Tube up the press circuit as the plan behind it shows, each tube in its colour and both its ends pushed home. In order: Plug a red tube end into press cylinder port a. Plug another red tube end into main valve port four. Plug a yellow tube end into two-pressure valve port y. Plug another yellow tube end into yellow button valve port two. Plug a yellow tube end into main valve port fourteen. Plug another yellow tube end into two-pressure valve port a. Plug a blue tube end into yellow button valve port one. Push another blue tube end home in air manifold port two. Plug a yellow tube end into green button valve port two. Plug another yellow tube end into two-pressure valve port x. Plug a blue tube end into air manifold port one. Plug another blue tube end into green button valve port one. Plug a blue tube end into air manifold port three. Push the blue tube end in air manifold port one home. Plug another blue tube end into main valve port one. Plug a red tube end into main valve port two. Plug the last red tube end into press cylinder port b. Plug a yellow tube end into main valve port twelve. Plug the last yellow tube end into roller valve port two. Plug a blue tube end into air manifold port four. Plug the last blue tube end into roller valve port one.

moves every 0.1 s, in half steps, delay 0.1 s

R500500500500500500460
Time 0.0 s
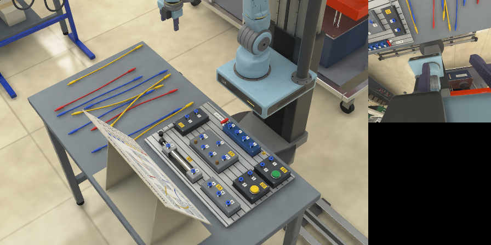C548 R477765610500600500441500581072e550709648

R489504507502500498460
R473510517505500493460
R454520528507500489465
R439530538511500487500
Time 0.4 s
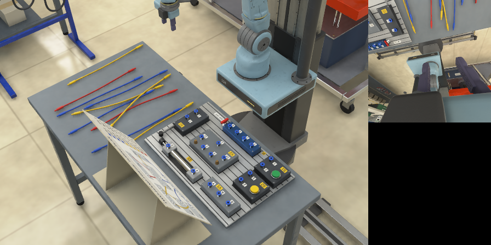C548 R473766613504600503441500581041e547710646

R432534545512500483500
R430536545512500483500
R432540545512500483500
R436542542514500483500
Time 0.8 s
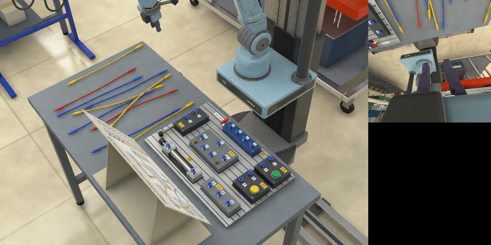C548 R459774622516598512441500581026e531713639

R437548540514500481500
R441552538514498481500
R443554537514498483500
R443558537514500481500
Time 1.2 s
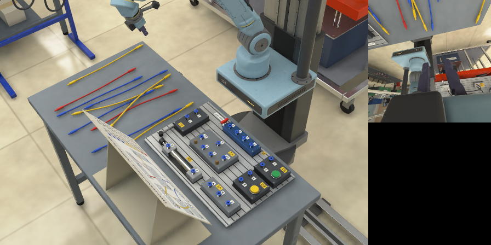C548 R445784631530593522441500580026e512722634

R449562537516500478500
R453564537516500480500
R457568534516500480500
R459574534516500478500
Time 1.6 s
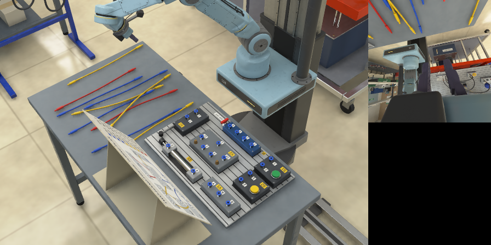C548 R434798639544584533441500581026e493735631

R464576527516498478500
R470578525516498480500
R478582522514500483500
R484584520511500485500
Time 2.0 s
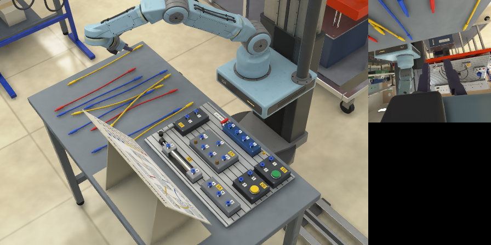C548 R426815646557571542440500580026e477753628

R491584515507500489500
R495578511504500496500
R499566508502500498500
R496550504
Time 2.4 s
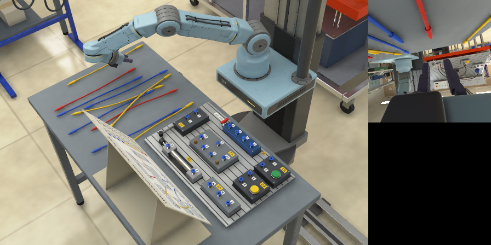C548 R425833649561565545440500580026e469767628

R498528500
R500510500
hold
hold
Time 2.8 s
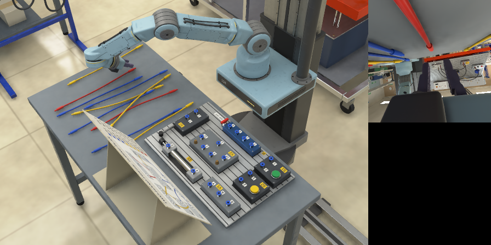C548 R424839649562564546440500580026e467771628

R500500500
R498508500
R498518500
R498528500
R498532502
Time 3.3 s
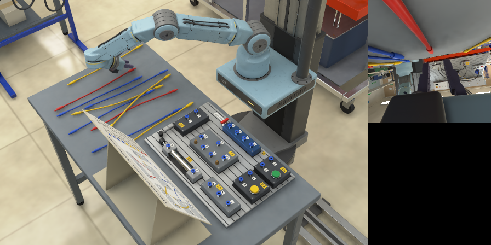C548 R424841649562564546440500580026e466772628

R498526500502500500500
R500516500
R502508500
hold
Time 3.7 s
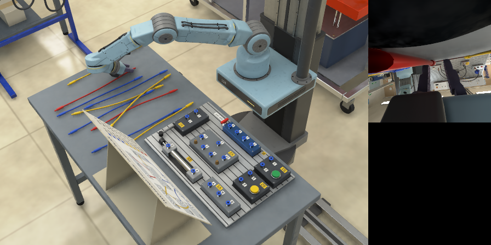C548 R424846649562564546440500580026e465776628

hold
hold
R500500500500500500474
hold
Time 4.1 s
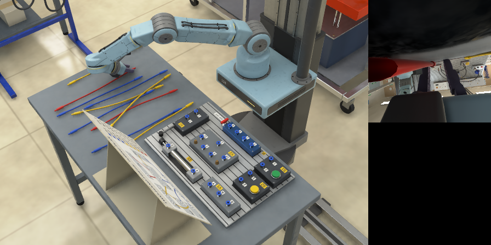C548 R424846649562564546440500580026e465776628

hold
hold
hold
hold
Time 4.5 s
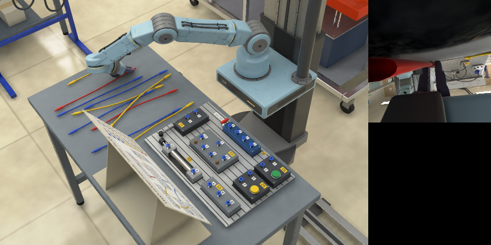C548 R424846649562564546440500580009e465776628

hold
hold
hold
hold
R498482498495500507500
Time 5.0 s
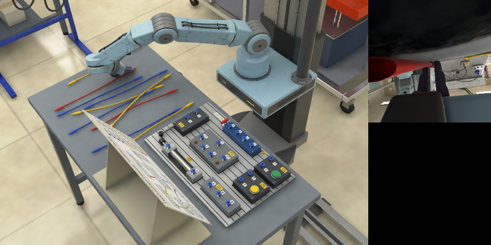C548 R424846649562564546440500580008e465776628

R498464496489500513500
R497446494486500519500
R497440490484502524500
R499440490482502526500
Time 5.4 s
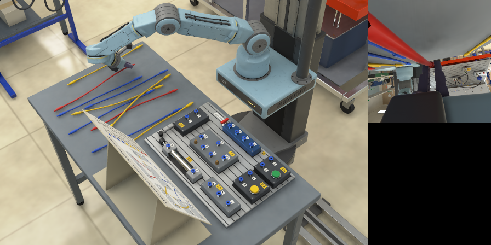C548 R423836648552576539441500580008e471762631

R499448490480500526500
R499452488480500526500
R501452486480500526500
R502458484482502526500
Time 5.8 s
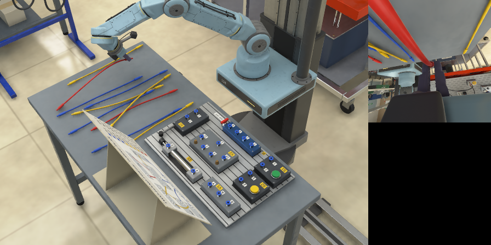C548 R423826646538588528441500581008e478750634

R502460484480502526500
R504460484480500526500
R506462483482500526500
R508464479482500528500
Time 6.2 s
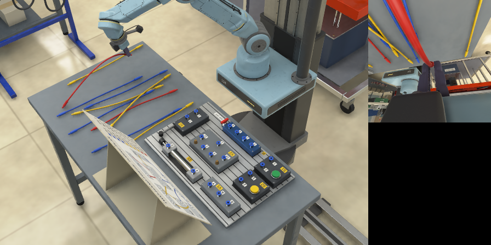C548 R424817642520597515441499581008e488738639

R510466479480500526500
R510470479480500526500
R510472479480500526500
R512472477480500526500
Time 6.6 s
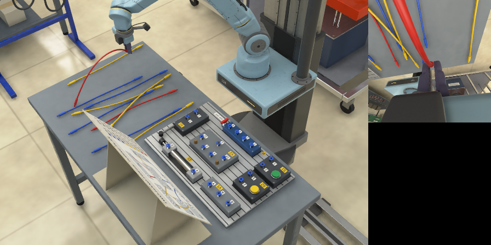C548 R427809636497600499441499581008e503725644

R514474475480500526500
R519474466482500526500
R522474460482500526500
R526478455480500526500
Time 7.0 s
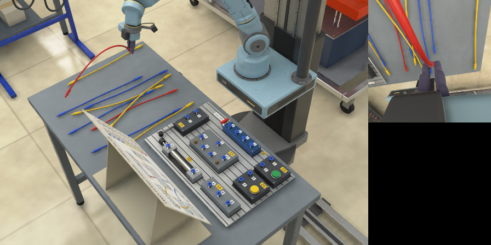C548 R431804629477596485441499581008e515719646

R530482453480500526500
R535482445480500526500
R535482443480500524500
R535486443482500524500
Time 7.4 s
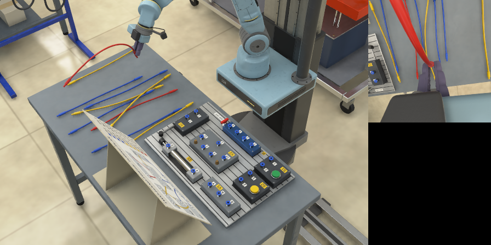C548 R437800619461588473442499581008e525715647

R533488447484500522500
R528492457488498517500
R518496474491500513500
R509498485495500507500
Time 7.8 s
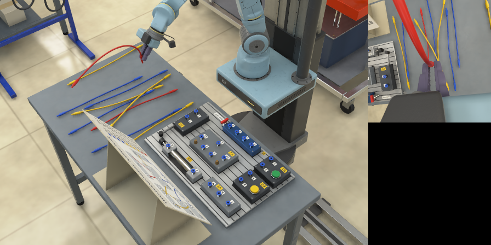C548 R444798608448577463442499581008e534712649

hold
hold
hold
hold
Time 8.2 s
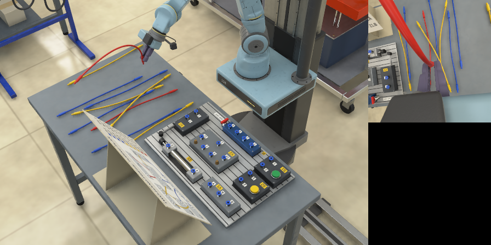C548 R444798608448577463442500581008e534712649

hold
hold
hold
hold
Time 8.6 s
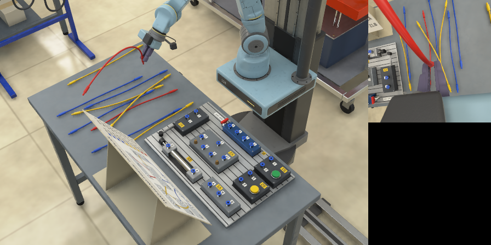C548 R444798608448577463442500581008e534712649

hold
hold
hold
hold
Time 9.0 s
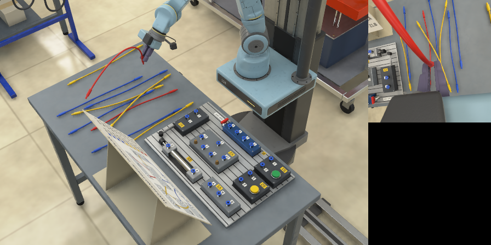C548 R444798608448577463442500581008e534712649

hold
hold
hold
hold
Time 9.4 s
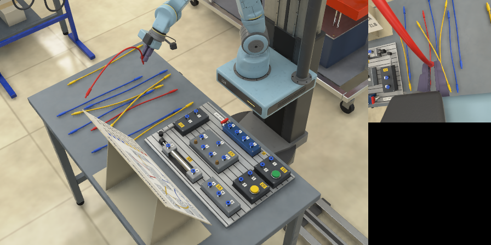C548 R444798608448577463442500581008e534712649

hold
hold
hold
hold
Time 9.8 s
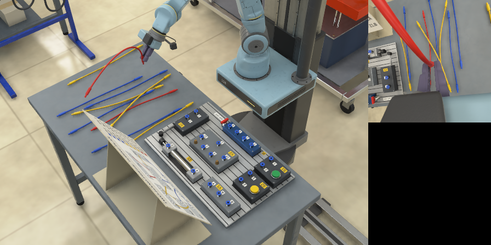C548 R444798608448577463442500581008e534712649

hold
hold
hold
hold
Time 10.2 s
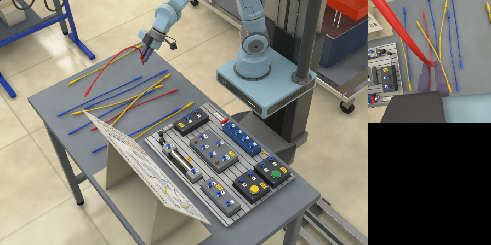C548 R444798608448577463442500581008e534712649

hold
hold
hold
hold
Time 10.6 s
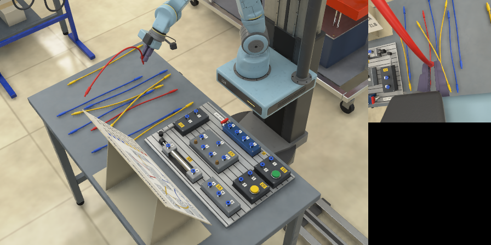C548 R444798608448577463442500581008e534712649

hold
hold
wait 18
R500498500502492500500
R502496498502484502500
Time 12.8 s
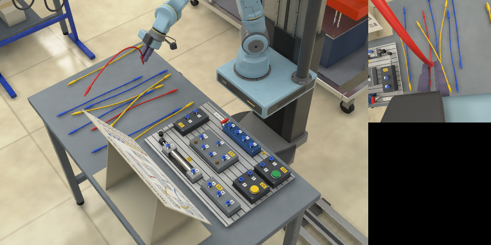C548 R444798607448577463441499581008e534712649

R504494496504476502500
R505494491504472500500
R507494485506470499500
R508494481506468501500
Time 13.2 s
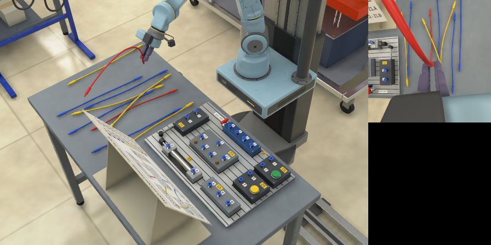C548 R445797606456578456427497568008e533712650

R512494477506468501500
R514496475506468499500
R515498470506468499500
R515498468504470500500
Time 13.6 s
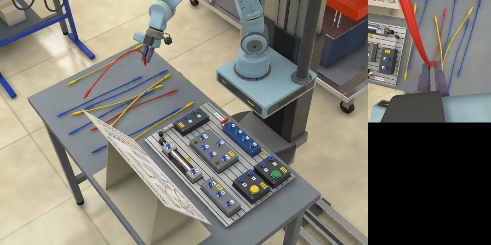C548 R447796602465580451414494551008e531713651

R517498466504470500500
R517500464506470501500
R516500460506468501500
R518498460504468500500
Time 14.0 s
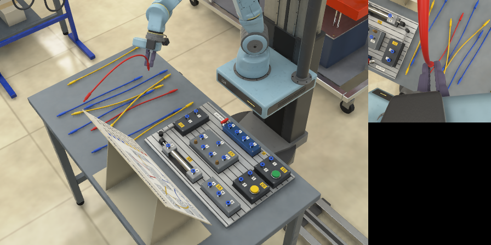C548 R451795593479582448404491526008e527714649

R520498460504468500500
R522500458504468502500
R522500456502470504500
R524498452500470504500
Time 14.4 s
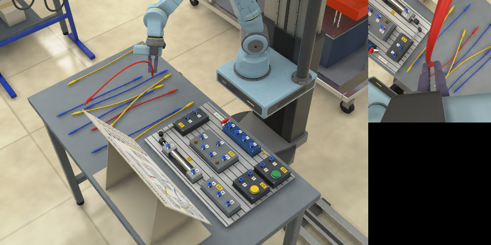C548 R455795585490584447401491504008e524715648

R525500445500470504500
R526500435498468504500
R529500427498468504500
R531504421498468504500
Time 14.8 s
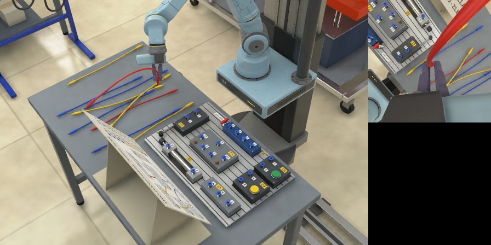C548 R461795573500584446403487481008e519717645

R534506416497470506500
R534504416497470506500
R534502416496470504500
R534504412496472504500
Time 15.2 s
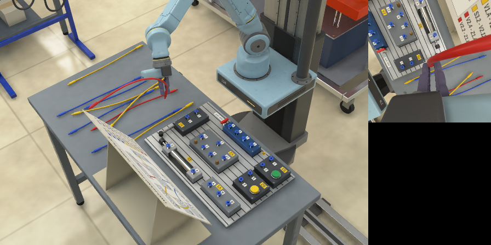C548 R468796555510583446411483458008e513721639

R536506412496474504500
R536506414498476502500
R536508412498480500500
R534512412498484498500
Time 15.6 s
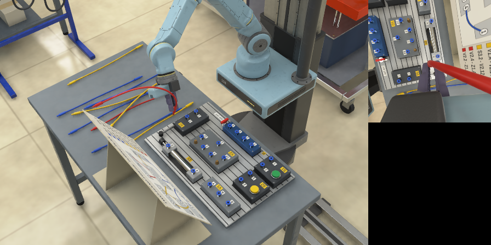C548 R477797533520583448423480439008e505728625

R534518414500488496500
R532526417501492494500
R530532417501496492500
R527540421501496492500
